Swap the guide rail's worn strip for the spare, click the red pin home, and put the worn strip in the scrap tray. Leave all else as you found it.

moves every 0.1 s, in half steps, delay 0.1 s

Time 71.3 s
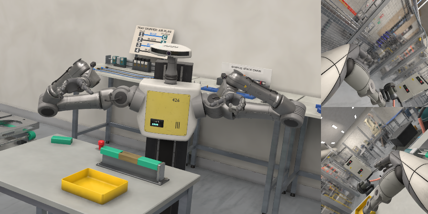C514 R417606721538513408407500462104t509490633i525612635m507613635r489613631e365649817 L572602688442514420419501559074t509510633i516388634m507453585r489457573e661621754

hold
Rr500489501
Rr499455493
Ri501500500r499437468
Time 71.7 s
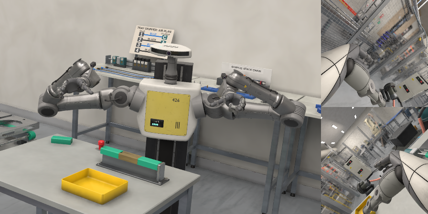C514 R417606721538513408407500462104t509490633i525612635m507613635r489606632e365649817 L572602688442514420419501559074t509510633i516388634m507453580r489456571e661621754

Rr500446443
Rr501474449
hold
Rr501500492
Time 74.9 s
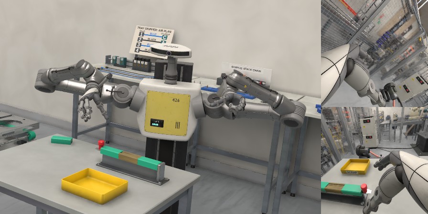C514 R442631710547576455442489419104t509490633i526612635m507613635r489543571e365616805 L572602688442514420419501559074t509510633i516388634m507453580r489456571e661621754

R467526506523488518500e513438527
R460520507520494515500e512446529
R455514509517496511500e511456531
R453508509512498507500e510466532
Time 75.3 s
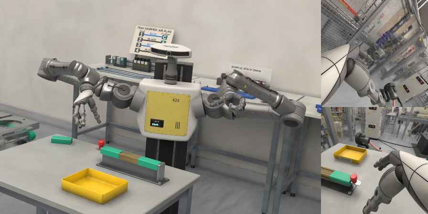C514 R434637712539587471449495414104t509490633i526612635m507613635r489543571e367602811 L572602688442514420419501559074t509510633i516388634m507453580r489456571e661621754

R457506510509500504500e508474532
R461502510507500503500
R468500508
R477500508502502501500
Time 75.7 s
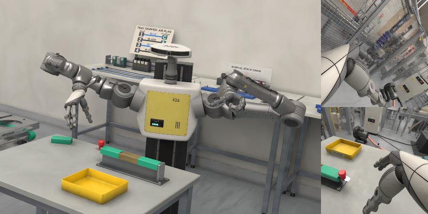C514 R425639714537590478450499414104t509490633i526612635m507613635r489543571e369596818 L572602688442514420419501559074t509510633i516388634m507453580r489456571e661621754

R487500505502502501500
hold
hold
hold
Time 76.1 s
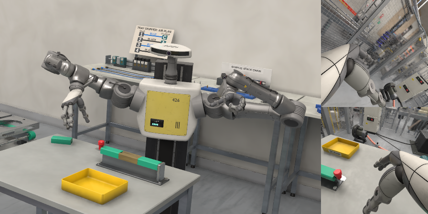C514 R423639714536591478449500414104t509490633i526612635m507613635r489543571e370594821 L572602688442514420419501559074t509510633i516388634m507453580r489456571e661621754

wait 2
R501498503
R502498505
hold
R501496503
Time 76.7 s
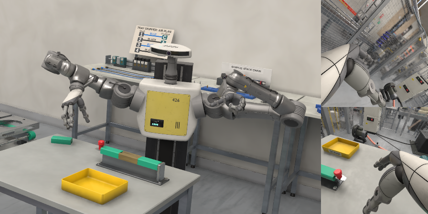C514 R423639714536591478449500414104t509490633i526612635m507613635r489543571e370594821 L572602688442514420419501559074t509510633i516388634m507453580r489456571e661621754

hold
hold
hold
Rt500503501i500498501m500499500 L488502502502504496500t501497501i500505501
R501500503t501506501i500495501m500495500 L471506501501510492500t501494501i500508501
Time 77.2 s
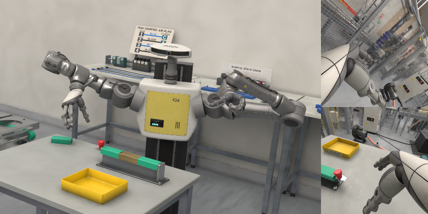C514 R423639714536591478449500414104t509490633i526612635m507613635r489543571e370594821 L572602688442514420419501559074t509510633i516388634m507453580r489456571e661621754

R499500502t501509501i500492501m500492500 L449512503503516488500t502491501i500511501
Rt502511500i500491499m500490500 L430518501502522484500t502490500i500510500
Rt502509499m500489500 L418520500504526480500t502491500i500510500
Rt501509500m500489500 L413520501505528478500t502491500i500511500
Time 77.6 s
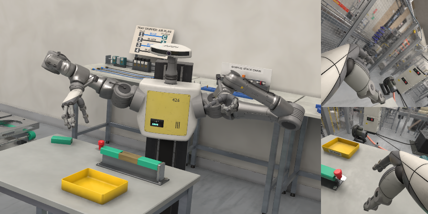C514 R423639714536591478449500414088t510499634i526602638m506605635r489543571e370594821 L562605688435520427426507567058t510501634i516400635m507453580r489456571e656622747

Rt501509500i500498499m500489500 L412520502506530476500t502490500i500511500
Rt502510500i500494500m500489500 L410520502506530476500t502490500i500511500
Rt501504500i500490500m500495500 L410520502505530478500t502490500i500510500
Rt501503500i500489500m500495500 L410522502505530478500t502490500i500505500
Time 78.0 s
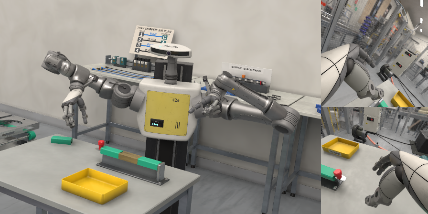C514 R423639714536591478449500414067t512511634i526597635m506591635r489543571e370594821 L542610689426535442443515581040t512489634i516413635m507453580r489456571e646624734

Rt500502500i500495500 L410522502505530478500t500501500i500501500
Rt499500500i500499500m500499500 L410520502506530476500t500497499i500506499m500500499r500500499
Rt500506499i500498500m500497499r500500499 L409520501506530476500t500503500i500502500m500501500r500501500
Rt500501500i500498500m500499500r500500501 L409520501505528478500t501497500m500500501
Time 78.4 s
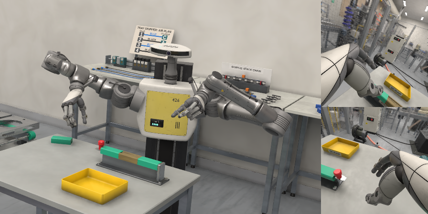C514 R423639714536591478449500414057t513514634i526588635m506587635r489543571e370594821 L523616689423550460465519592032t513484634i517419635m507453580r489456571e633624723

Rt500503500m500498500r501500500 L411522500505528478500t501496500m500500501r500500501
Rt500499500m500501500r500500501 L411522500505530478500t500492499i500507499m500500499r500500499
L409520499507530479500t500499500i499500500m500500499r500499500
Rt500499500 L409520501507528479500t500501500i499500500
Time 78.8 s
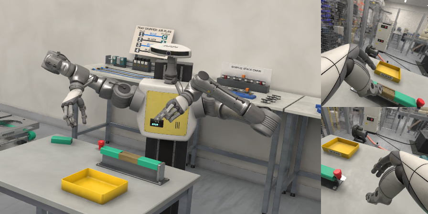C514 R422639714536591478449500414053t513516634i526587635m506585635r490543571e370594821 L503622689426564478488520597026t514479634i517421635m507453580r489457571e619623714

L409520501505528478500t500501501i500497501m500500501r500500501
L409522501505528478500i500499500
L408522498505528478500e410498477
L408522498505528478500e408504481
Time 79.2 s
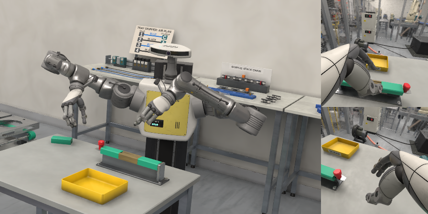C514 R422639714536591478449500414055t513515634i526587635m506586635r489543572e370594821 L483627690436576496512515598026t514479634i516421636m507453580r489456571e601620708

L407522500505528478500
L409524501504528480500
L411530500504528480500
L419534501505524483500
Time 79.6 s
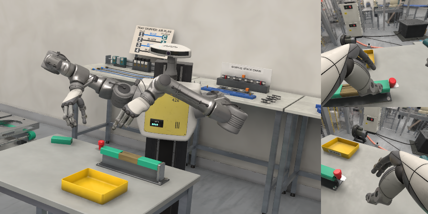C514 R422639714536591478449500414055t513515634i526587635m506586635r489543572e370594821 L463633690450586511534507594025t514478634i516421635m507453580r489457572e580619704

L439528501504518486500
L461520501501512492500
L485508500
L497502501
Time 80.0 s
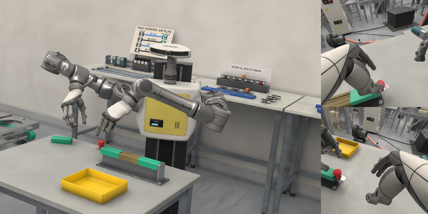C514 R422639714536591478449500414055t513515634i526587635m506586635r489543572e370594821 L450640690463591520548500588025t514478634i516421635m507453580r489457572e565619705

hold
hold
hold
hold
L505496504
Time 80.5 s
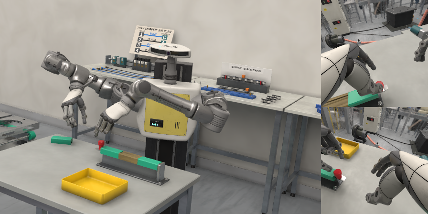C514 R422639714536591478449500414055t513515634i526587635m506586635r489543572e370594821 L449640690463591520548500588025t514478634i516421635m507453580r489457572e565619705

hold
hold
hold
L502510505500502500500
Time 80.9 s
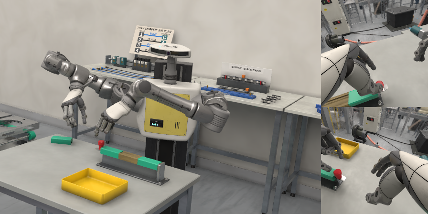C514 R422639714536591478449500414055t513515634i526587635m506586635r489543572e370594821 L449640691463591520548500588025t514478634i516421635m507453580r489457572e565619705

L505526509t500497500i500502500
L507538509t501494500i500505500
L505540509
L503534508t501495500i500505500
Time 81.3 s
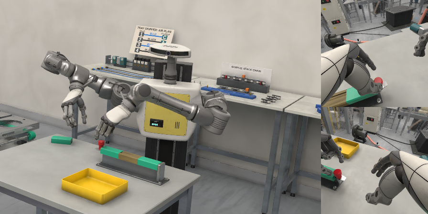C514 R422639714536591478449500414055t513515634i526587635m506586635r489543572e370594821 L450645692463591521549500587022t514476634i516422635m507453580r489457572e566622705

L502528505501502498500t501495500i500505500
L503514503i500505500
L501502503500500500500t501495500i500505500
Lt500501500i500505500
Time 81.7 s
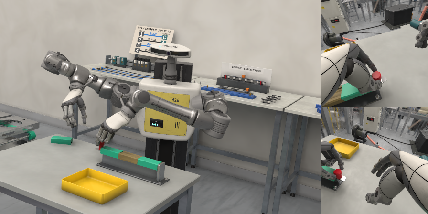C514 R422639714536591478449500414055t513515634i526587635m506586635r489543572e370594821 L450651692464591521550499587013t515470634i517428636m507453580r489457572e566625705

L502498501i500503500
Lt501492498i501508498m500500499r500500499
Lt502482495i502515495m500500497r500500497
Lt502476493i503521492m500500496
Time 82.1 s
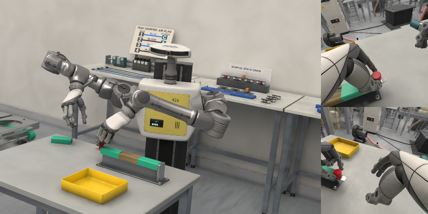C514 R422639714536591478449500414055t513515634i526587635m506586635r489543572e370594821 L450651692463591521549500587012t515470634i517431636m507453580r489457571e567625705

Lt502478493r500500497
Lt502478493m500500497r500500497
Lt502478493m500500497r500500497
Lt502478493m500500497r500500497
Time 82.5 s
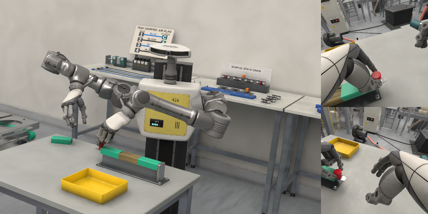C514 R422639714536591478449500414055t513515634i526587635m506586635r489543572e370594821 L450651692464591521549500587010t515468634i516432635m507453576r489456568e567625705

Lt502478493m500500497r500499497
L504496502t502478493m500500497r500499497
L504494502t502478493m500500497r500499497
L503492503t502478493m500500497r500499497
